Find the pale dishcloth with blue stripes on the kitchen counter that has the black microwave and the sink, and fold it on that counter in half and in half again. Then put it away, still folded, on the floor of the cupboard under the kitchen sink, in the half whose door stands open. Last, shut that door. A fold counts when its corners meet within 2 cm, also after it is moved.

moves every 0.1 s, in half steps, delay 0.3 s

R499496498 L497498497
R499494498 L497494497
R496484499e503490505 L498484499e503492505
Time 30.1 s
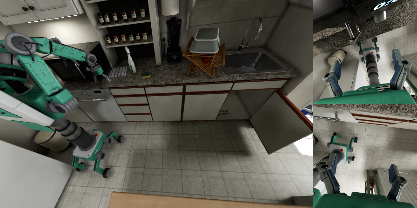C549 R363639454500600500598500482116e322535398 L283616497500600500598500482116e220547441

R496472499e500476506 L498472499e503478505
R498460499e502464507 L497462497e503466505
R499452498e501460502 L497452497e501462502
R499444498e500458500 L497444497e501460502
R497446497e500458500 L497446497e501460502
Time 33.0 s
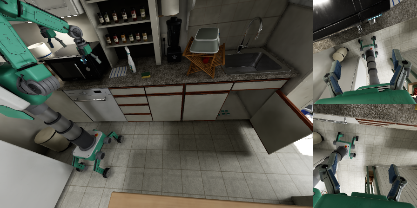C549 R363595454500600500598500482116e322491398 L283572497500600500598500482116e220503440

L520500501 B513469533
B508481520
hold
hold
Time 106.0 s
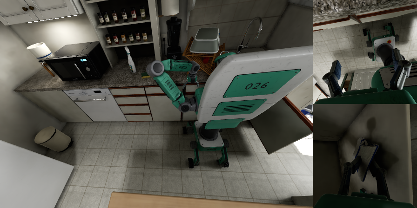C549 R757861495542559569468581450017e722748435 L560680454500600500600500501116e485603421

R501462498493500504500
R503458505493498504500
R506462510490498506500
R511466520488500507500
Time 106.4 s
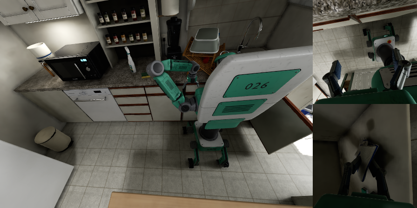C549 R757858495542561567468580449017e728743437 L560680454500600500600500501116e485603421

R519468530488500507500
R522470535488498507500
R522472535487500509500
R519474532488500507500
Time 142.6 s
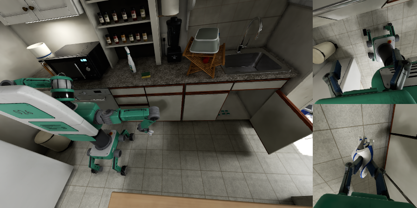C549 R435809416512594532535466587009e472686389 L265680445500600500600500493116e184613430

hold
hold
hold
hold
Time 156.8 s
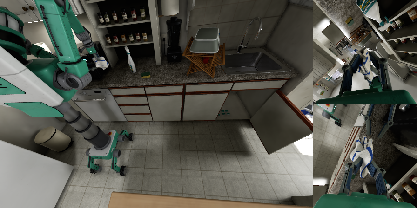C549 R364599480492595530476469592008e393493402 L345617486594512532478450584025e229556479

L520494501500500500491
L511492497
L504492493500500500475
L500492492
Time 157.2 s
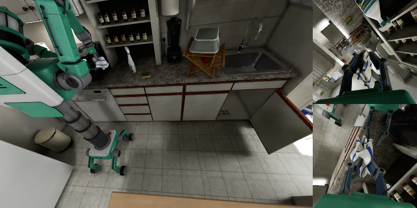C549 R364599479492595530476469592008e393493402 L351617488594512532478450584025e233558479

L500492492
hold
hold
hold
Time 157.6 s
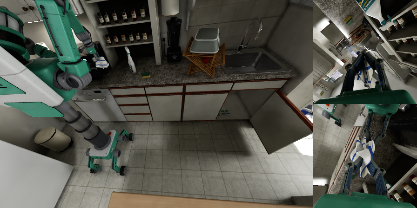C549 R364599479492595530476469592008e393493402 L352616487594512532478450584004e235558479

hold
L496496499
R498494501498498506500 L494492500498498506500
R496490507495496513500 L489486503496496514500
R498484514493494521500 L486478507493494521500
R500484516492494525500 L483474508490494524500
R497482518491494527500 L481472508489494528500
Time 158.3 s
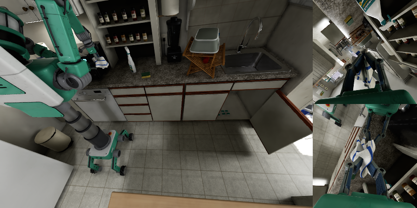C549 R363599480491595529476469592008e395493403 L352616487594513532478451584004e235556479

R495484519489492526500 L481472510490492529500
R493484519489492526500 L479472509490492529500
R493486519489494528500 L479472509489492528500
R491486518489494528500 L477470509489494526500
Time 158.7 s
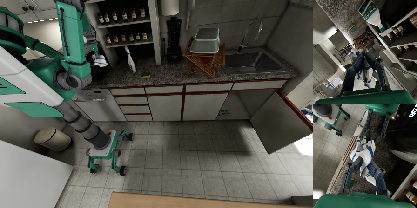C549 R363596484474594522477471593008e412500408 L349611489589531534483453587004e236539472

R489486518490492529500 L477470510489494526500
R487486517491492527500 L477472510489492528500
R489488518489494526500 L479472509489492528500
R487488517489494526500 L477470509489492526500
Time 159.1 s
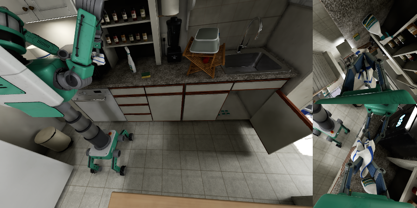C549 R362593488455588513477475594008e427510415 L345606492579550536487456589004e241520459

R487490517489494526500 L477472509489494526500
R486492513490494522500 L481476508492494523500
R489494510492496516511 L486482505494496517500
R493494504496498509500 L489488501496498509500
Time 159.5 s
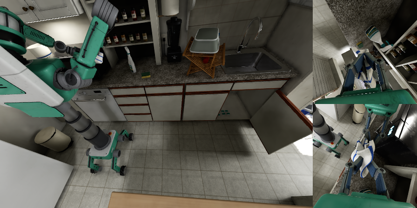C549 R361591492438578504477477595008e436521421 L341600494565567535490462592004e249507444

R494494498499500504500
R495496497
R497496497500500500525
hold
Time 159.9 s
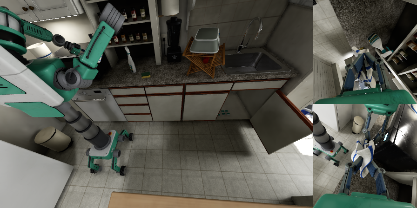C549 R359590495429570498477480595008e439528426 L338597495555577533492465593004e255503435

hold
hold
hold
R505490497
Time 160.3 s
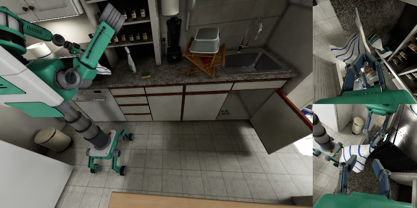C549 R359590495428569497477479595044e439528426 L338597496555577533492466594004e255503435

R515480498500500500503
R525470498
R532464498500500500504
R534466496
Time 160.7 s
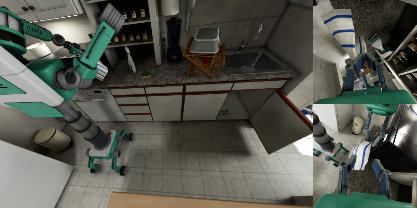C549 R359590495428569497477480595044e439528425 L338597496555577533492466594004e255503435

R534472495500500500506
R537484491501504502500
R540498488501508504503
R545518479502512507500
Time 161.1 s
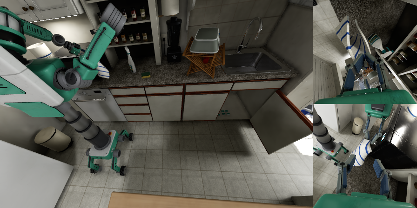C549 R366584495428569498477479595048e442528421 L338597496555577533492466594004e255503435

R548534473503514511500
R549542469503516511500
R549544469501516511505
R549544469501516511500
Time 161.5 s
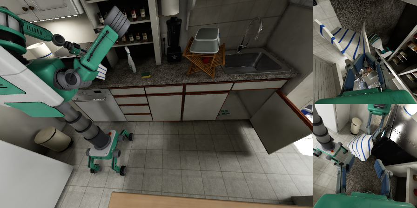C549 R375584493426567502483478596054e448531414 L338597496555577533492466594004e255503435

R547542471501516511500
R538536475502514509500
R526526480502510507500
R511512488
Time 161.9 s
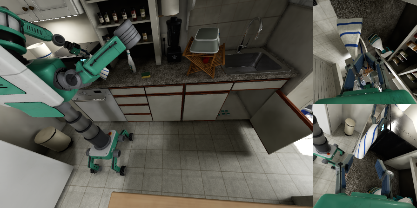C549 R387594487421560513497475597059e460543403 L338597496555577533492466594004e255503435

hold
hold
hold
R499496498
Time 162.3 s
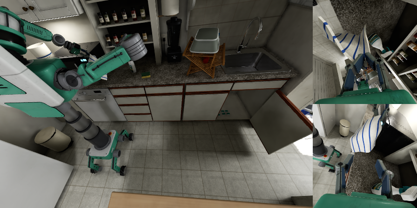C549 R393600483419555520506474596059e465553394 L338597495555577533492466594004e255503435

R499496496
L497496497
hold
hold
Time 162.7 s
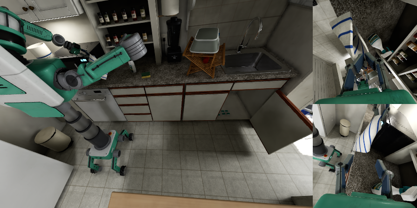C549 R393600483419555519505474596059e465553394 L338597496555577533492466594004e255503435

hold
hold
hold
hold
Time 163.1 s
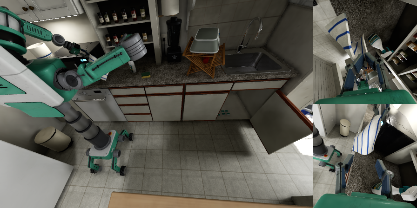C549 R393600483419555519505474596058e465553394 L338597496555577533492466594004e255503435

hold
hold
hold
hold
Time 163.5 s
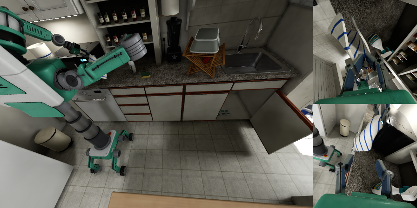C549 R393600483419555519505474596059e465553394 L338597496555577533492466594004e255503435

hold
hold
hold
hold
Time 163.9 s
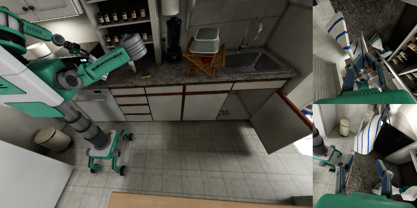C549 R393600483419555519505474596059e465553394 L338597496555577533492466594004e255503435

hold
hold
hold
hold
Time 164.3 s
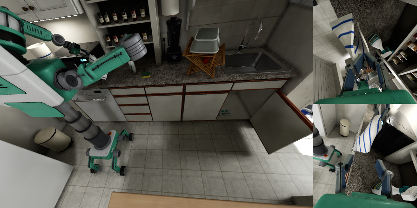C549 R393600483419555519505474596059e465553394 L338597496555577533492466594004e255503435

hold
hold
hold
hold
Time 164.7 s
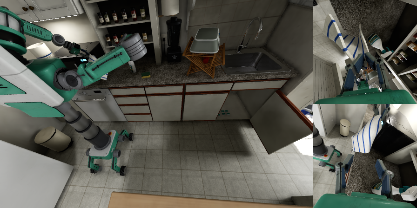C549 R393600483419555519505474596059e465553394 L338597496555577533492466594004e255503435

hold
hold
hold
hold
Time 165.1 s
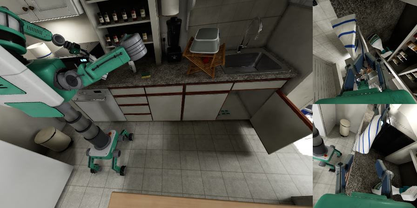C549 R393600483419555519505474596059e465553394 L338597496555577533492466594004e255503435

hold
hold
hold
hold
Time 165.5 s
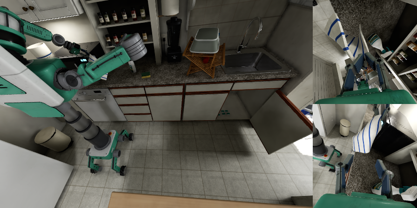C549 R393600483419555519505474596059e465553394 L338597496555577533492466594004e255503435

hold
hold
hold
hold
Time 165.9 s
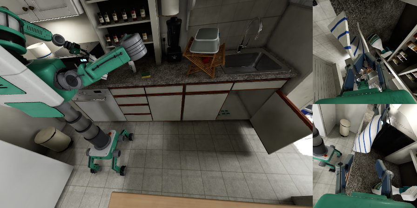C549 R393600483419555519505474596059e465553394 L338597496555577533492466594004e255503435

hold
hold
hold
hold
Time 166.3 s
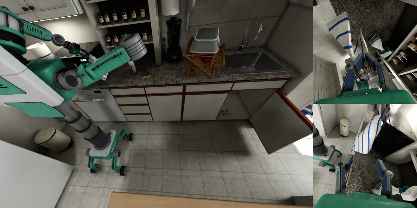C549 R393600483419555519505474596059e465553394 L338597496555577533492466594004e255503435

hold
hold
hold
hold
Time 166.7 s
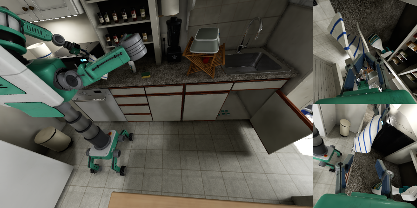C549 R393600483419555519505474596059e465553394 L338597496555577533492466594004e255503435

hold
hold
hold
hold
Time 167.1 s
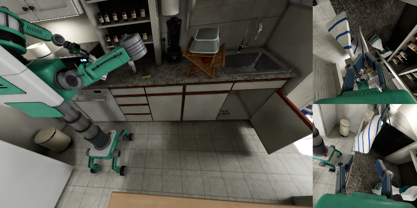C549 R393600483419555519505474596059e465553394 L338597496555577533492466594004e255503435

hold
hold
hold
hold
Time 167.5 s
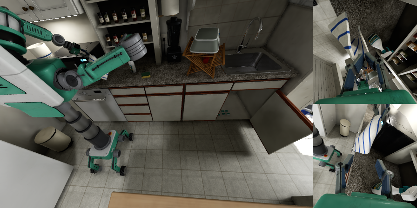C549 R393600483419555519505474596059e465553394 L338597496555577533492466594004e255503435

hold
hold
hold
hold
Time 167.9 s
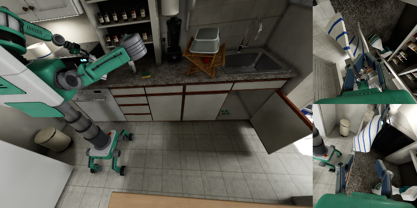C549 R393600483419555519505474596059e465553394 L338597496555577533492466594004e255503435

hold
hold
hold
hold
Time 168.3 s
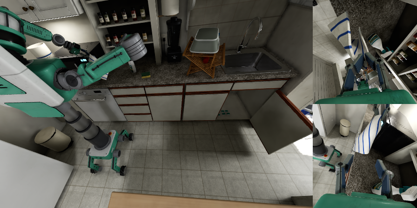C549 R393600483419555519505474596059e465553394 L338597496555577533492466594004e255503435

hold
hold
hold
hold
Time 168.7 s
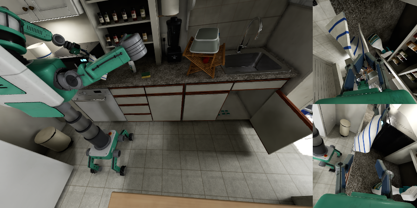C549 R393600483419555519505474596059e465553394 L338597496555577533492466594004e255503435

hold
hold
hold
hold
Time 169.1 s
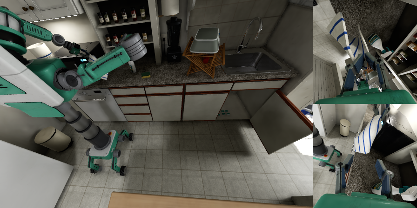C549 R393600483419555519505474596059e465553394 L338597496555577533492466594004e255503435

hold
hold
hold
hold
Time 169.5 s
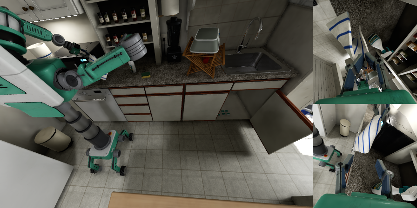C549 R393600483419555519505474596059e465553394 L338597496555577533492466594004e255503435

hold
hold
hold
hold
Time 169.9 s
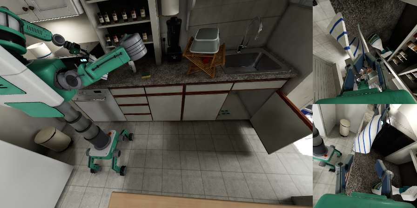C549 R393600483419555519505474596059e465553394 L338597496555577533492466594004e255503435

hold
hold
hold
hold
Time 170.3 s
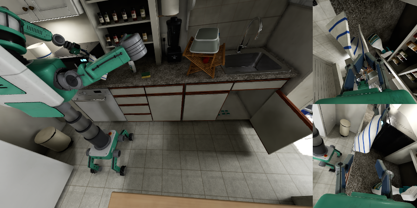C549 R393600483419555519505474596059e465553394 L338597496555577533492466594004e255503435

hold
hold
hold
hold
